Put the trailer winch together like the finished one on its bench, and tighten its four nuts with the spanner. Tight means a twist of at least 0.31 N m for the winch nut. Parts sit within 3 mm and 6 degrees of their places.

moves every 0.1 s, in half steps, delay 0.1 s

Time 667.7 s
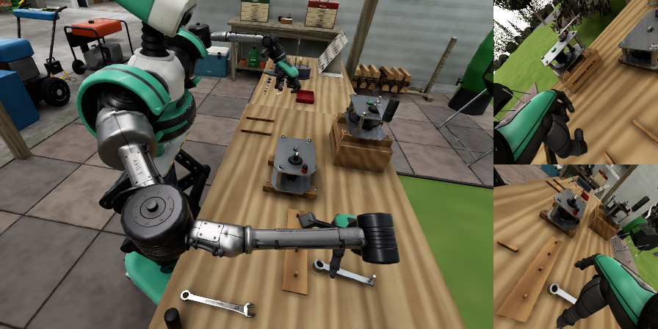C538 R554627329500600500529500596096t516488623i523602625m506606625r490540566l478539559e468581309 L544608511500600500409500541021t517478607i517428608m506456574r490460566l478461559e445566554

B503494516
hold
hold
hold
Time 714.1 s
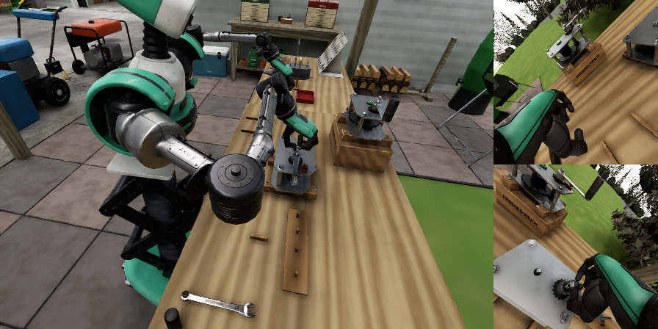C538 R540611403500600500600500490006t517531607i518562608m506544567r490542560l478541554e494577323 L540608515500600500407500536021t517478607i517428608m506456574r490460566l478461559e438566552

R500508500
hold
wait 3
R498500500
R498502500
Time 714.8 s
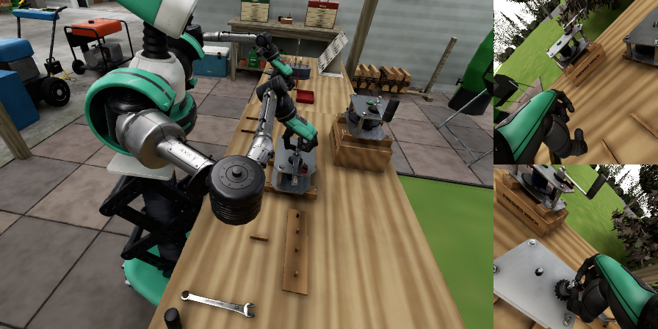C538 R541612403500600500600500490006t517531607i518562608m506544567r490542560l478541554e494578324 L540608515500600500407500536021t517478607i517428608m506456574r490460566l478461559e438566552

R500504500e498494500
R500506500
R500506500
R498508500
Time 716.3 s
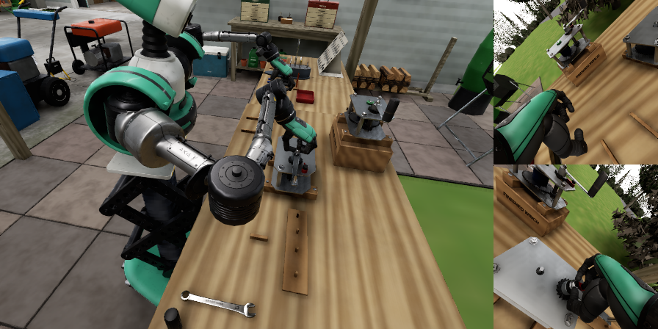C538 R541614403500600500600500490006t517531607i518561608m506544567r490542560l478541554e494578324 L540608515500600500407500536021t517478607i517428608m506456574r490460566l478461559e438566552

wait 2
R498500500
R498502500
hold
R500504500
R500504500
R500504500
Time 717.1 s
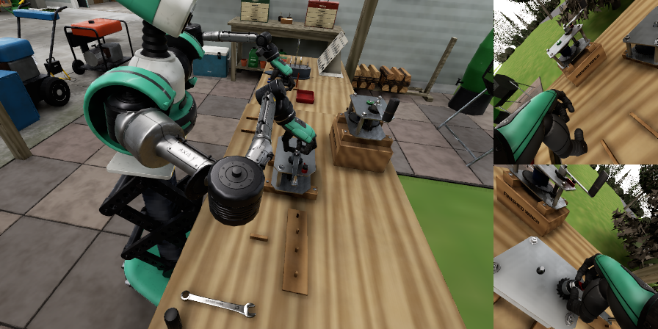C538 R540614403500600500600500490006t517531607i518561608m506544567r490542560l478541554e494578324 L540608515500600500407500536021t517478607i517428608m506456574r490460566l478461559e438566552

R500502500
R500502500
R500504500
hold
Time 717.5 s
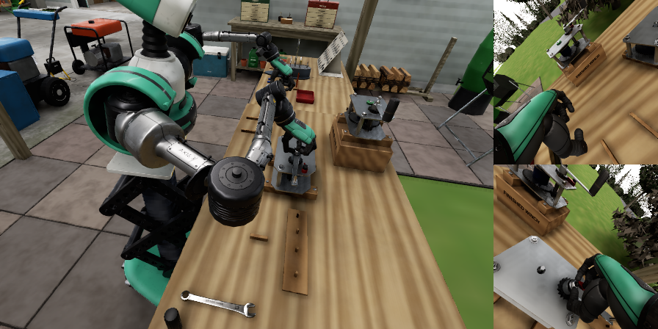C538 R540615403500600500600500490006t517531607i518561608m506544567r490542560l478541554e494578324 L540608515500600500407500536021t517478607i517428608m506456574r490460566l478461559e438566552

R500500500
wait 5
Rt501505498i501495498
Rt500502499i500500499m500500501r500500501l500500501
Rt500498500i500505500m500500503r500500502l500500502
Rt499497500i502505500m500500503r500500503l500500502
Rt495498500i506503500m500500503l500500502
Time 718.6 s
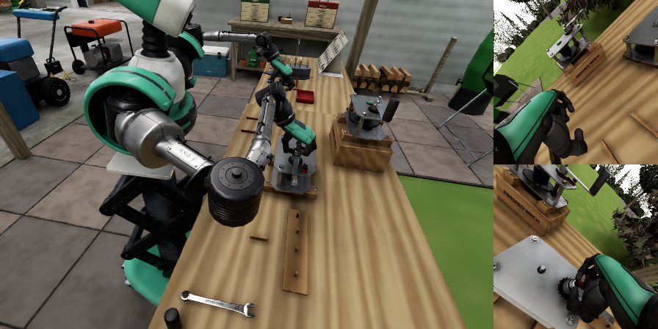C538 R540616403500600500600500490010t517530607i519565607m506543570r490542562l478541556e494579324 L540608515500600500407500536021t517478607i517428608m506456574r490460566l478461559e438566552

Rt490501500i509498500m500500502r500500502l500500502
Rt489503500i510496500m500500502r500500502
Rt492503500i505495500l501500501
Rt499505500i501495500m500500502l501500501
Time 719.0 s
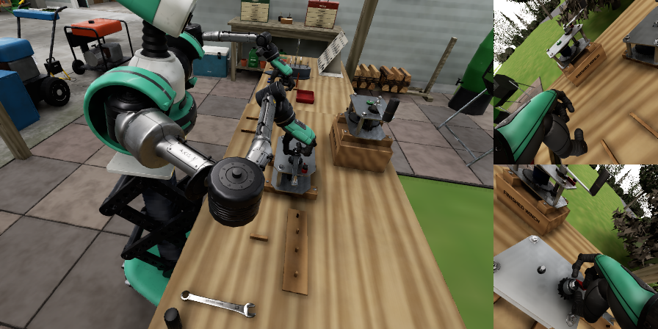C538 R540616403500600500600500490007t506531607i529563608m506543572r490542564l478541558e494579324 L540608515500600500407500536021t517478607i517428608m506456574r490460566l478461559e438566552

Rt504506499i497493499r500500501
Rt505507499i496493498
Rt504504499l500500501
Rt504502499i496496498r500500501
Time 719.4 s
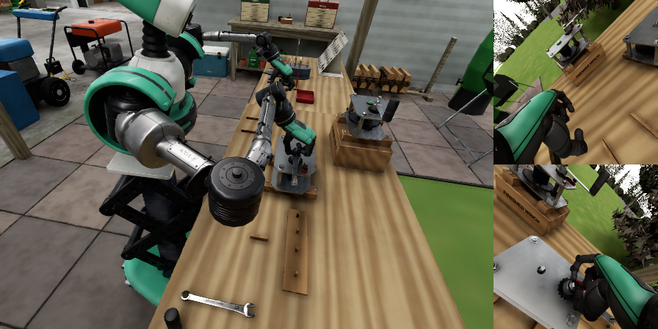C538 R541616403500600500600500490000t508536607i528558608m506543574r490542565l479541559e494579324 L540608515500600500407500536021t517478607i517428608m506456574r490460566l478461559e438566552

Rt505502499i496497498m500501501
Rt506502499i495497498
Rt507502498i495497497
Rt507502498i495497497
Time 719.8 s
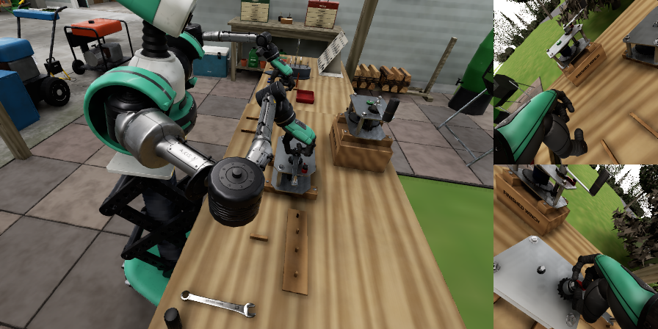C538 R541616403500600500600500490003t511534607i524560609m506544575r490542566l479541560e494579324 L540608515500600500407500536021t517478607i517428608m506456574r490460566l478461559e438566552

Rt507503498i495496497
Rt507503498
hold
Rt503498500i499501500
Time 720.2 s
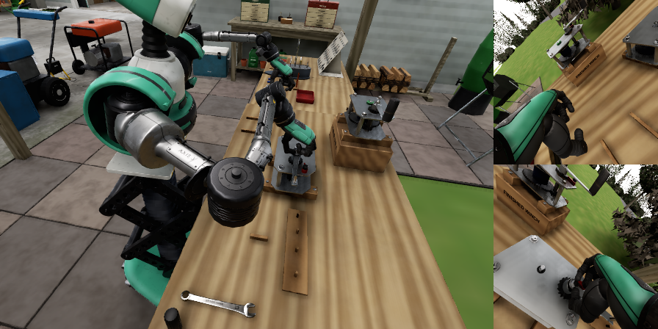C538 R540616403500600500600500490005t516533607i518561608m506544575r490542566l479541560e493579323 L540608515500600500407500536021t517478607i517428608m506456574r490460566l478461559e438566552

Rt503497500i499504500
Rt502496500i499505500
Rt497498500i503504500
Rt491500500i508500500
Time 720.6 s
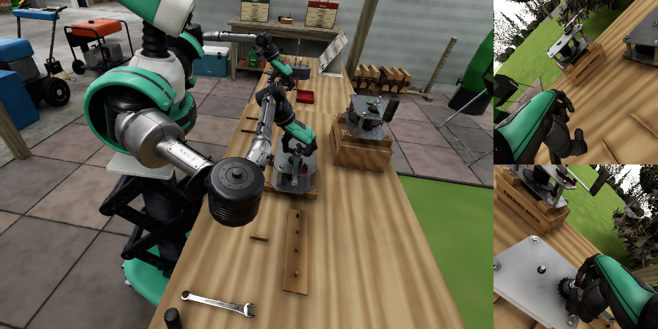C538 R540616404500600500600500490010t518529607i517565608m506544575r490542566l479541560e494579324 L540608515500600500407500536021t517478607i517428608m506456574r490460566l478461559e438566552

Rt488502500i511496500
Rt490503500i509495500
Rt496504499i504495499
Rt502506499i499494498r500500501
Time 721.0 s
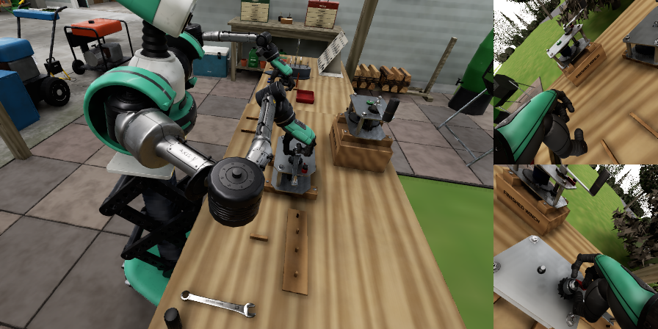C538 R540616403500600500600500490007t505531607i530562608m506544575r490542566l479541560e494579324 L540608515500600500407500536021t517478607i517428608m506456574r490460566l478461559e438566552

Rt505507499i496493498
Rt505505500i496494499
Rt504503499i496496499
Rt504502499
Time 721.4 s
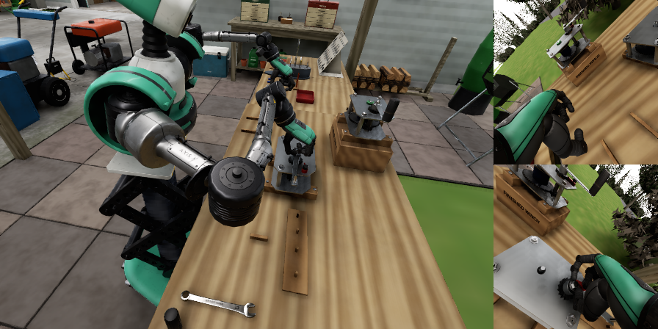C538 R541615403500600500600500490000t508536607i528558608m506544575r490542567l479541560e494579324 L540608515500600500407500536021t517478607i517428608m506456574r490460566l478461559e438566552

Rt505502498i496497497
Rt506502498i495497497
Rt507502498i495497497
Rt507503498i495496498
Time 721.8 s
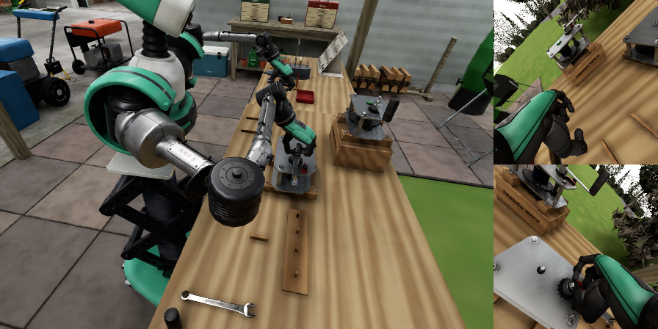C538 R541616403500600500600500490003t511534607i524560608m506544575r490542567l479541560e494579324 L540608515500600500407500536021t517478607i517428608m506456574r490460566l478461559e438566552

Rt507503498i496496498
Rt506503498
Rt504498499i499500499
Rt503497499i499503499
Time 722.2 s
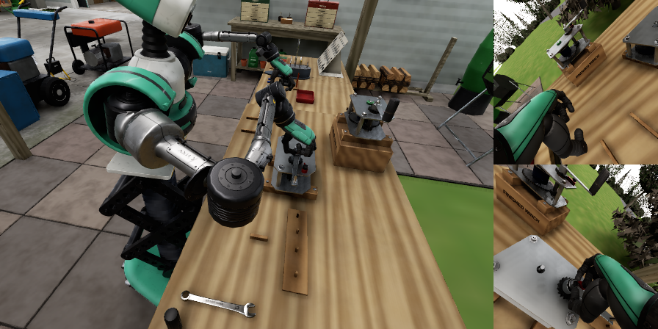C538 R540616403500600500600500490005t516532607i518561608m506544575r490542567l479541560e493579323 L540608515500600500407500536021t517478607i517428608m506456574r490460566l478461559e438566552

Rt503496500i499505500
Rt499498500i501504500
Rt493499500i506502500
Rt488502500i510498500
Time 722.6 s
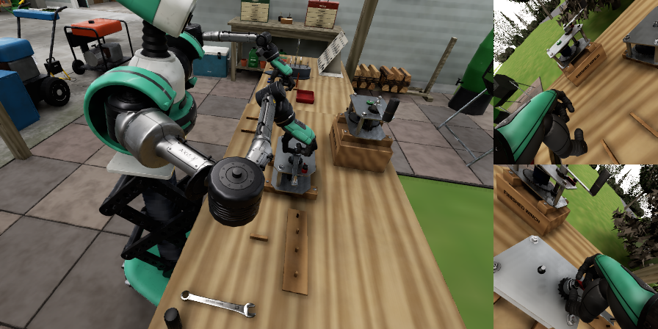C538 R540616404500600500600500490011t517529607i519565608m506544575r490542567l479541560e494579324 L540608515500600500407500536021t517478607i517428608m506456574r490460566l478461559e438566552

Rt488503500i510496500
Rt493504500i506495500
Rt500505500i501494499
Rt504507499i497493498
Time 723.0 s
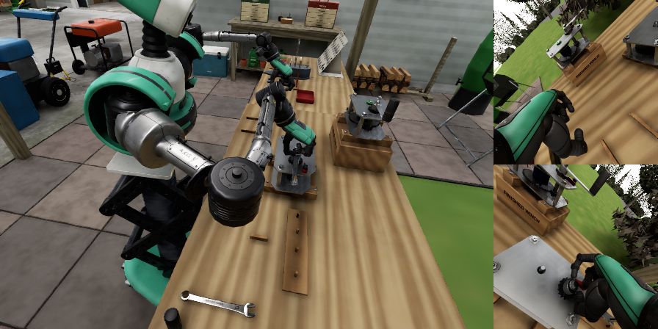C538 R540616403500600500600500490005t505532607i530561608m506544575r490542567l479541560e494579324 L540608515500600500407500536021t517478607i517428608m506456574r490460566l478461559e438566552

Rt505507499i496493498
Rt504504499i496496499
Rt504502499
Rt505502498i496497498
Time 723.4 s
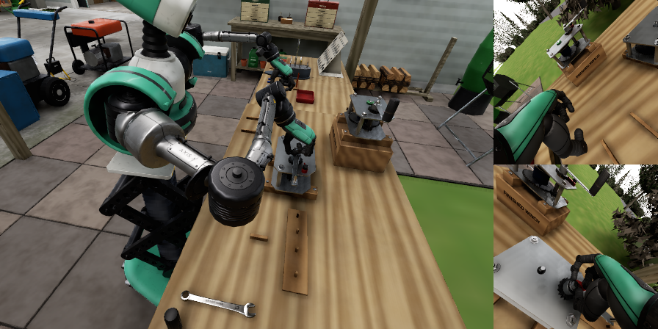C538 R541616404500600500600500490000t508536607i527558608m506544575r490542567l479541560e494579324 L540608515500600500407500536021t517478607i517428608m506456574r490460566l478461559e438566552

Rt506502498i496497498
Rt507502498i495497498
Rt507502498i495497497
Rt507503498i495496497
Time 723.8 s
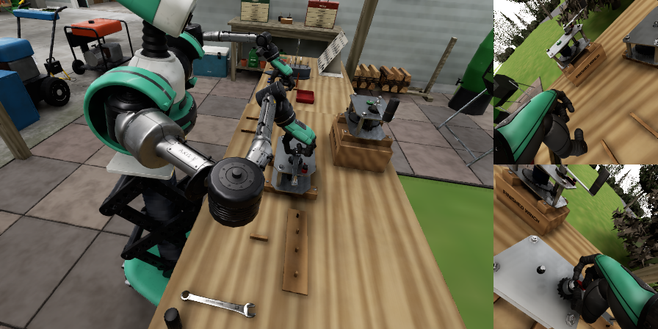C538 R540616403500600500600500490004t513534607i522561609m506544575r490542567l479541560e493579323 L540608515500600500407500536021t517478607i517428608m506456574r490460566l478461559e438566552

Rt507503498
hold
Rt503498500i499502500
Rt503496500i500505500
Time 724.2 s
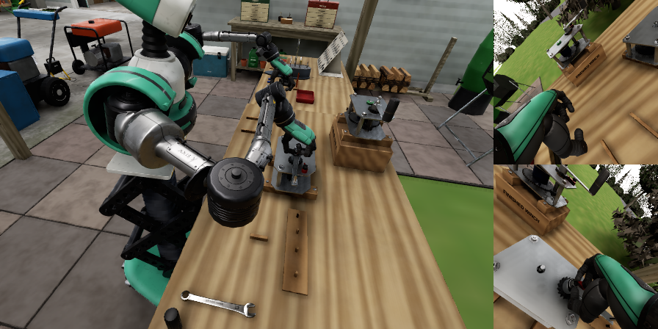C538 R540616403500600500600500490005t517532607i518561608m506544575r490542567l479541560e493579323 L540608515500600500407500536021t517478607i517428608m506456574r490460566l478461559e438566552

Rt501496500
Rt496498500i504503500
Rt490501500i509499500
Rt488503500i511496500
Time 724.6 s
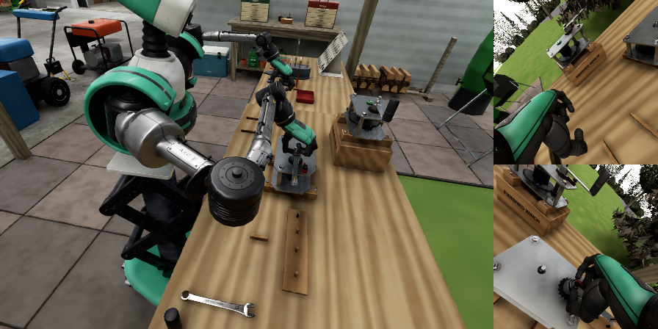C538 R540616404500600500600500490011t516529607i520566608m506544575r490542567l479541560e494579324 L540608515500600500407500536021t517478607i517428608m506456574r490460566l478461559e438566552

Rt491504500i508495500
Rt497504499i502494499
Rt502506499i497493498
Rt505507499i496493498
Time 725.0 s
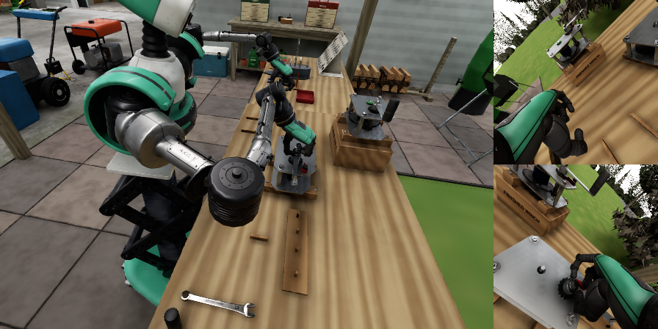C538 R540616403500600500600500490002t506534606i529558607m506544575r490542567l479541560e494579324 L540608515500600500407500536021t517478607i517428608m506456574r490460566l478461559e438566552

Rt505505499i497495498
Rt504503499i496496498
Rt505502498i496497498
Rt505502498i495497498
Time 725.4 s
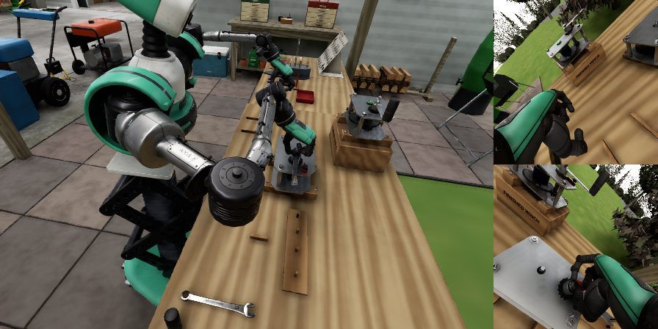C538 R541616403500600500600500490001t508535607i527558608m506544575r490542567l479541560e494579324 L540608515500600500407500536021t517478607i517428608m506456574r490460566l478461559e438566552

Rt506502498i495497498
Rt507502498i495497497
Rt507503498i495496497
Rt507503498
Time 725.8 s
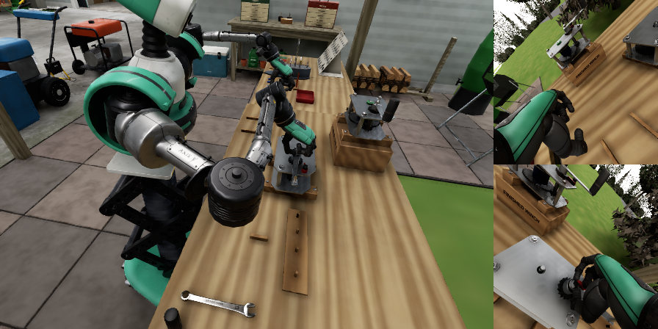C538 R540616403500600500600500490004t513534607i521561608m506544575r490542567l479541560e493579324 L540608515500600500407500536021t517478607i517428608m506456574r490460566l478461559e438566552

Ri499495498
Rt503498500i499501500
Rt503497500i499504500
Rt503496500i499505500
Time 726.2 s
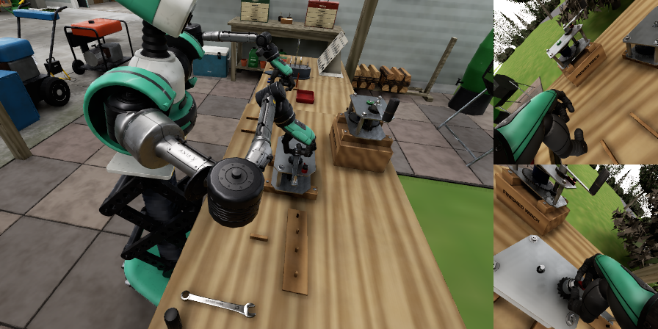C538 R540616403500600500600500490007t517531607i518562608m506544575r490542567l479541560e493579323 L540608515500600500407500536021t517478607i517428608m506456574r490460566l478461559e438566552

Rt499498500i502504500
Rt492500500i507500500
Rt488502500i511497500
Rt489503500i510496500
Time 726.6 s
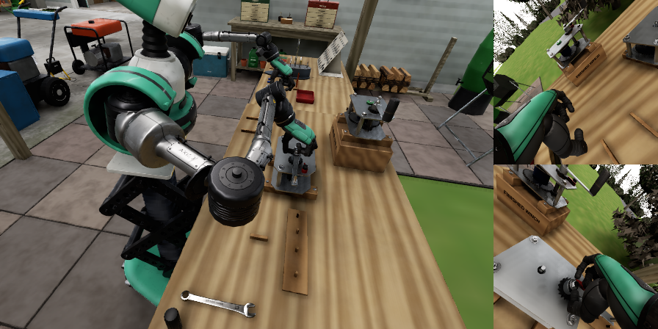C538 R540616403500600500600500490010t511530607i525565608m506544575r490542567l479541560e494579324 L540608515500600500407500536021t517478607i517428608m506456574r490460566l478461559e438566552

Rt494504499i504495499
Rt500505499i499494498
Rt504507499i496493498
Rt506505499i497494498
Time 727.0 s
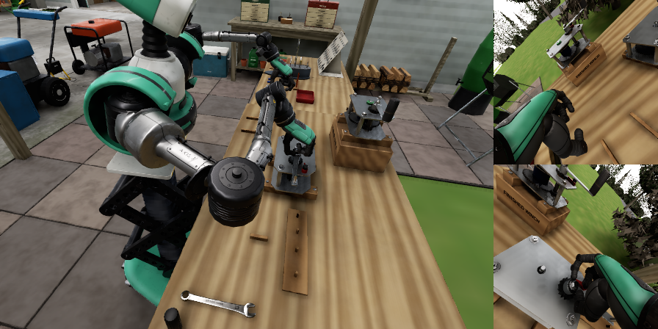C538 R540616403500600500600500490002t506534606i528559607m506544575r490542567l479541560e494579324 L540608515500600500407500536021t517478607i517428608m506456574r490460566l478461559e438566552

Ri497496499
Rt505503499i496496498
Rt506503499i495496498
Rt507503498i495496497
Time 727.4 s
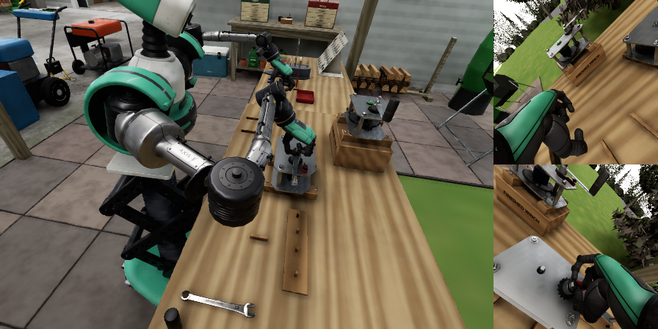C538 R541615403500600500600500490002t508534607i527559608m506544575r490542567l479541560e494579324 L540608515500600500407500536021t517478607i517428608m506456574r490460566l478461559e438566552

Rt507503498i495496497
Rt508503497i495496497
Rt508504497i496495497
hold
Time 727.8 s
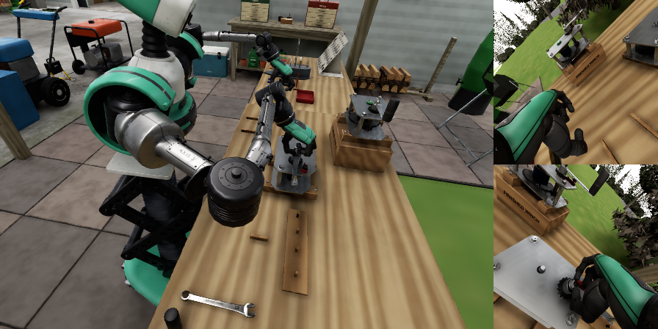C538 R540615403500600500600500490005t514533608i520562608m506544575r490542567l479541560e493579323 L540608515500600500407500536021t517478607i517428608m506456574r490460566l478461559e438566552

Rt503499499i499500499
Rt502498499i499502499
Rt502497499i499505500
Rt500497500i501504500
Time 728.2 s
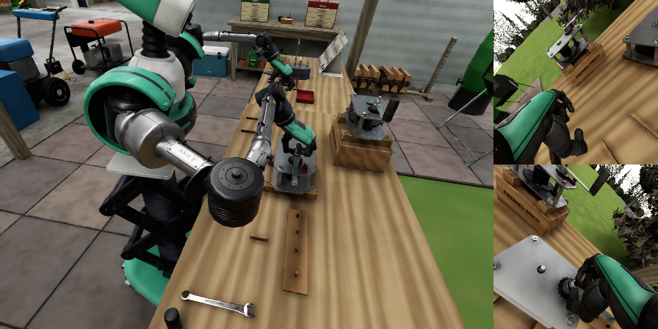C538 R540616403500600500600500490008t518531607i518563607m506544575r490542567l479541560e493579323 L540608515500600500407500536021t517478607i517428608m506456574r490460566l478461559e438566552

Rt495499500i505502500
Rt489501500i509498500
Rt488503500i511496500
Rt492504500i507495500
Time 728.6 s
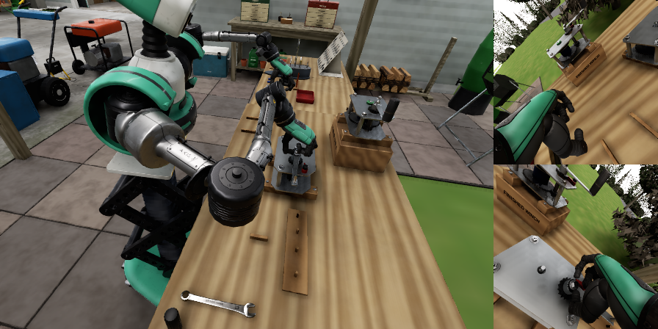C538 R540616403500600500600500490009t508530606i527564608m506544575r490542567l479541560e494579324 L540608515500600500407500536021t517478607i517428608m506456574r490460566l478461559e438566552

Rt498505500i502494499
Rt503507499i497493498
Rt505507499i496493498
Rt504504499i496495499
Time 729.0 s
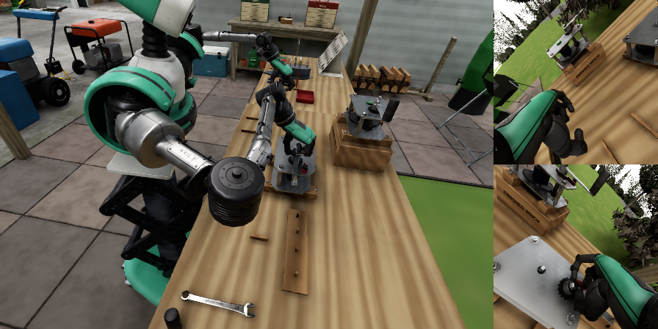C538 R541616403500600500600500490001t507535607i529558607m506544575r490542567l479541560e494579324 L540608515500600500407500536021t517478607i517428608m506456574r490460566l478461559e438566552

Rt505503499i496496498
Rt505503498i495496497
Rt506502498i495496497
Rt508503498i495496497
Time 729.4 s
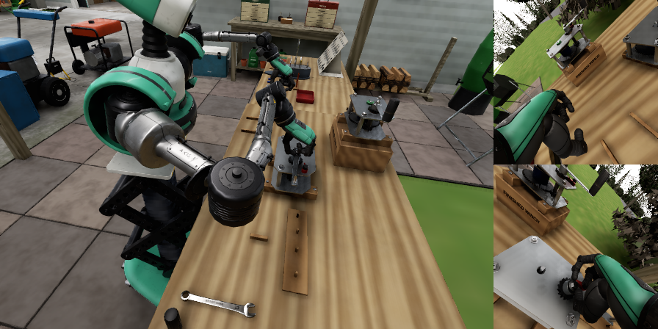C538 R541615403500600500600500490003t508534607i526560608m506544575r490542567l479541560e494579324 L540608515500600500407500536021t517478607i517428608m506456574r490460566l478461559e438566552

Rt508503498i495496497
Rt509503498i496496497
Ri497495497
Rt506504497
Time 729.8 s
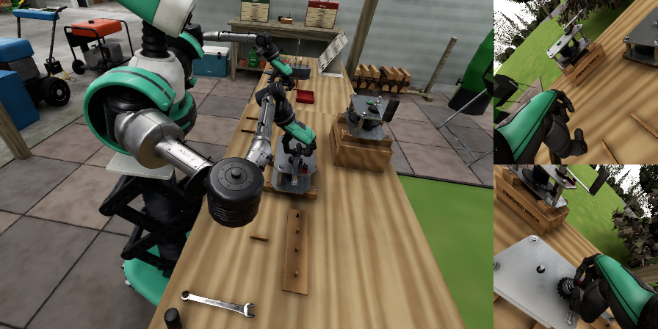C538 R540616403500600500600500490005t516532607i519561608m506544575r490542567l479541560e493579323 L540608515500600500407500536021t517478607i517428608m506456574r490460566l478461559e438566552

Rt503499499i499501500
Rt503497499i499504500
Ri499505500
Rt497498500i503504500
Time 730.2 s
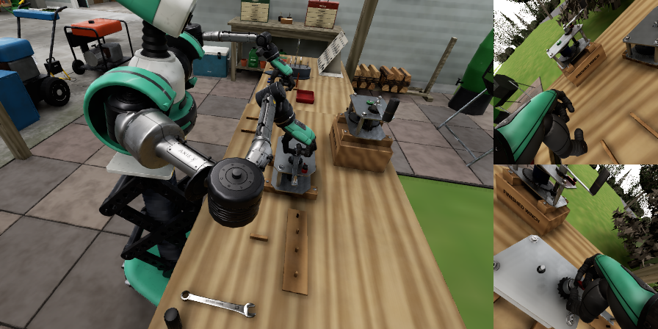C538 R540616403500600500600500490009t518530606i518564608m506544575r490542567l479541560e493579323 L540608515500600500407500536021t517478607i517428608m506456574r490460566l478461559e438566552

Rt491500500i508500500
Rt487502500i511496500
Rt489503500i509495500
Rt495504500i503495499
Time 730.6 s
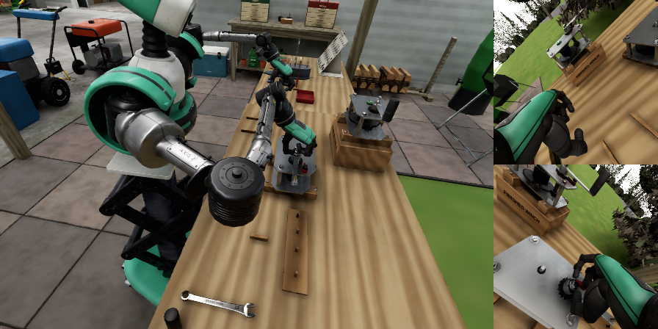C538 R540616403500600500600500490007t506531606i529562608m506544575r490542567l479541560e494579324 L540608515500600500407500536021t517478607i517428608m506456574r490460566l478461559e438566552

Rt502506500i499494499
Rt505507499i496493498
Rt505505499
Rt505503499i496496498
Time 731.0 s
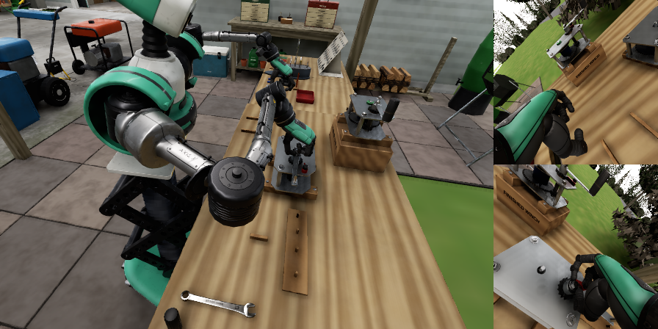C538 R541616403500600500600500490001t507535607i528558608m506544575r490542567l479541560e494579324 L540608515500600500407500536021t517478607i517428608m506456574r490460566l478461559e438566552

Ri496496498
Rt506502499i495496498
Rt507502498i495497497
Rt508503498i495496497
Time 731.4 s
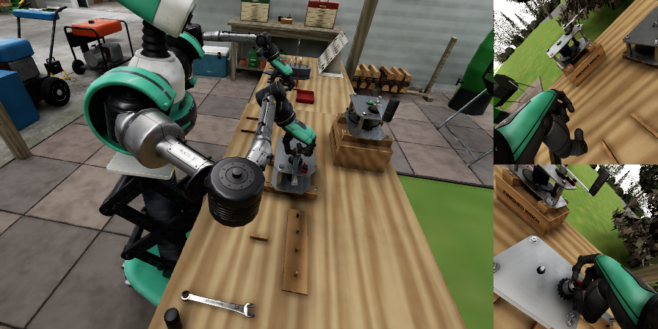C538 R541615403500600500600500490003t509534607i525560608m506544575r490542567l479541560e494579324 L540608515500600500407500536021t517478607i517428608m506456574r490460566l478461559e438566552

Rt508503497i495496497
Rt507503498
Rt506504498
Rt504498500i499500500
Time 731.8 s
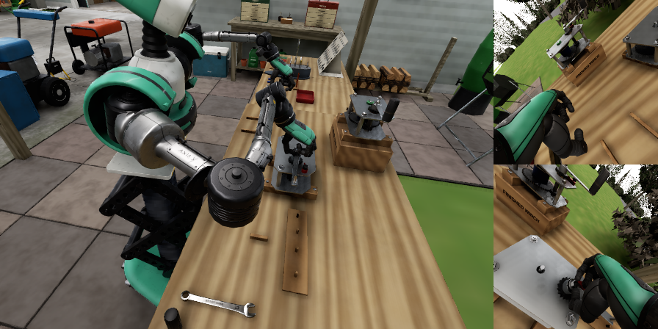C538 R540616403500600500600500490005t515533607i519561608m506544575r490542567l479541560e493579323 L540608515500600500407500536021t517478607i517428608m506456574r490460566l478461559e438566552

Rt504497499i499503500
Rt503496499i499505500
Rt499498500i501505500
R500500500t493500500i506502500
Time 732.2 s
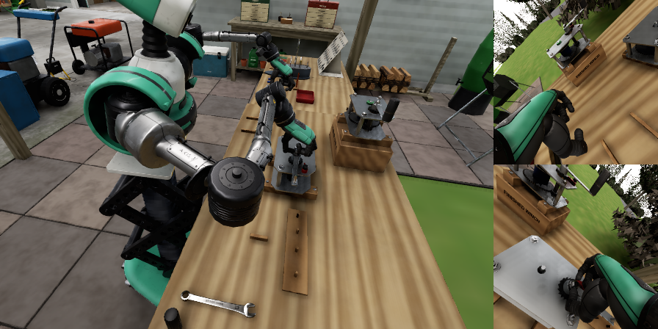C538 R540616404500600500600500490010t519529606i518565608m506544575r490542567l479541560e494579324 L540608515500600500407500536021t517478607i517428608m506456574r490460566l478461559e438566552

Rt488502500i510498500
Rt488503500i510495500
Rt493503500i506495500
Rt500505500i501494499
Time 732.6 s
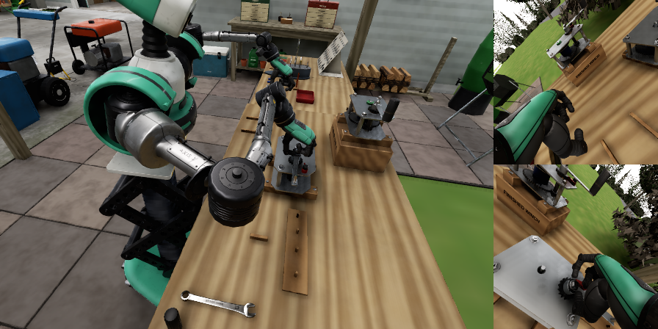C538 R540616403500600500600500490007t506531607i529562608m506544575r490542567l479541560e494579324 L540608515500600500407500536021t517478607i517428608m506456574r490460566l478461559e438566552

Rt504507499i497493498
Rt505507499i495493498
Rt504504499i496496498
Rt504502498
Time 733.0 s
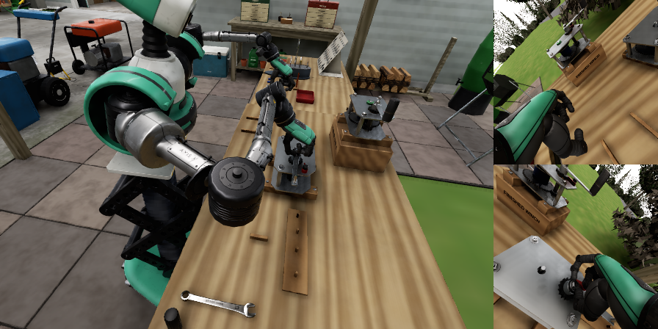C538 R541616404500600500600500490000t507536607i528558608m506544575r490542567l479541560e494579324 L540608515500600500407500536021t517478607i517428608m506456574r490460566l478461559e438566552

Rt505502498i496497498
Rt506502498i495497498
Rt507502498i495497498
Rt507503498i496496497
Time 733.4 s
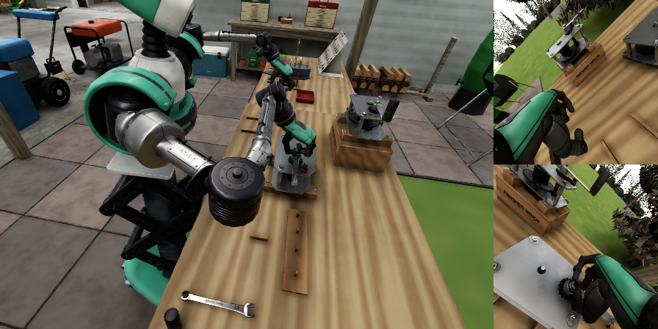C538 R541616403500600500600500490003t511534607i524560608m506544575r490542567l479541560e494579324 L540608515500600500407500536021t517478607i517428608m506456574r490460566l478461559e438566552

Rt507503498i496495497
hold
Rt506504498i499495498
Rt503498500i499502500
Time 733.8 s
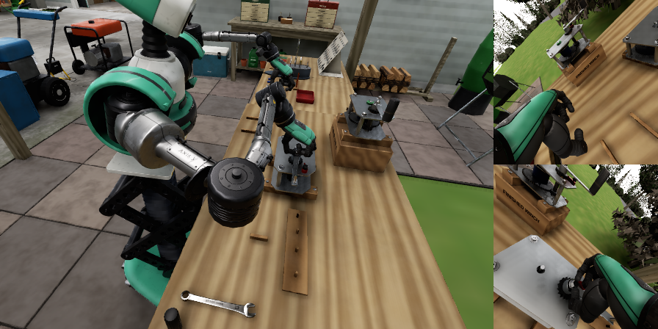C538 R540616403500600500600500490005t516533607i518561608m506544575r490542567l479541560e493579323 L540608515500600500407500536021t517478607i517428608m506456574r490460566l478461559e438566552

Rt503496499i499505499
Rt502496500
Rt496498500i504503500
Rt490501500i509499500
